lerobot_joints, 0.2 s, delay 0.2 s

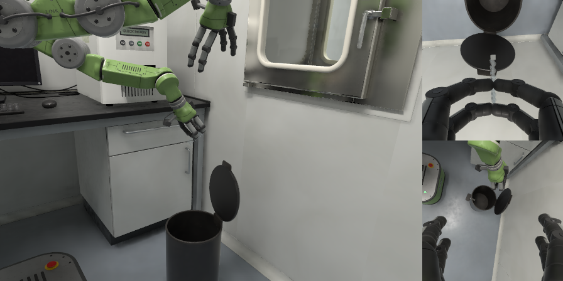R joints 24 8 80 37 135 164 85, 564 -292 1057, 22 37 -90, 94 17 30, 126, tips 18 -74 147, 18 74 147, -18 74 147, -18 -74 147. L joints -30 28 22 31 147 61 105, 672 -83 754, 54 -5 -84, 10 100 0, 0, tips 19 8 130, 18 -6 131, -18 -6 131, -18 5 130. Torso joints 692. Camera 23 -946 1071, 61 73 -30, 77 -63 4
{"right_j1.pos": 23.7, "right_j2.pos": 7.9, "right_j3.pos": 79.8, "right_j4.pos": 37.0, "right_j5.pos": 135.2, "right_j6.pos": 163.6, "right_j7.pos": 84.5, "right_grip.pos": 100, "right_thumb_x.pos": 18.4, "right_thumb_y.pos": -73.8, "right_thumb_z.pos": 146.7, "right_index_x.pos": 18.4, "right_index_y.pos": 73.6, "right_index_z.pos": 146.7, "right_middle_x.pos": -18.4, "right_middle_y.pos": 73.6, "right_middle_z.pos": 146.7, "right_ring_x.pos": -18.4, "right_ring_y.pos": -73.6, "right_ring_z.pos": 146.7, "left_j1.pos": -30.3, "left_j2.pos": 27.9, "left_j3.pos": 22.1, "left_j4.pos": 31.5, "left_j5.pos": 147.2, "left_j6.pos": 61.0, "left_j7.pos": 105.1, "left_grip.pos": 0, "left_thumb_x.pos": 18.5, "left_thumb_y.pos": 7.6, "left_thumb_z.pos": 130.4, "left_index_x.pos": 18.4, "left_index_y.pos": -6.4, "left_index_z.pos": 130.6, "left_middle_x.pos": -18.4, "left_middle_y.pos": -6.0, "left_middle_z.pos": 130.7, "left_ring_x.pos": -18.4, "left_ring_y.pos": 5.4, "left_ring_z.pos": 129.7, "t1.pos": 691.7}

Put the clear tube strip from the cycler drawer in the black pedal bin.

{"right_j1.pos": 23.8, "right_j2.pos": 8.2, "right_j3.pos": 80.0, "right_j4.pos": 36.8, "right_j5.pos": 134.6, "right_j6.pos": 164.4, "right_j7.pos": 83.9, "right_grip.pos": 100, "right_thumb_x.pos": 18.4, "right_thumb_y.pos": -73.8, "right_thumb_z.pos": 146.7, "right_index_x.pos": 18.4, "right_index_y.pos": 73.6, "right_index_z.pos": 146.7, "right_middle_x.pos": -18.4, "right_middle_y.pos": 73.6, "right_middle_z.pos": 146.7, "right_ring_x.pos": -18.4, "right_ring_y.pos": -73.6, "right_ring_z.pos": 146.7, "left_j1.pos": -30.2, "left_j2.pos": 27.7, "left_j3.pos": 22.3, "left_j4.pos": 31.6, "left_j5.pos": 147.1, "left_j6.pos": 61.2, "left_j7.pos": 104.9, "left_grip.pos": 0, "left_thumb_x.pos": 18.4, "left_thumb_y.pos": 4.6, "left_thumb_z.pos": 128.1, "left_index_x.pos": 18.4, "left_index_y.pos": -2.1, "left_index_z.pos": 127.4, "left_middle_x.pos": -18.4, "left_middle_y.pos": 0.2, "left_middle_z.pos": 127.8, "left_ring_x.pos": -18.4, "left_ring_y.pos": 0.8, "left_ring_z.pos": 127.3, "t1.pos": 673.4}
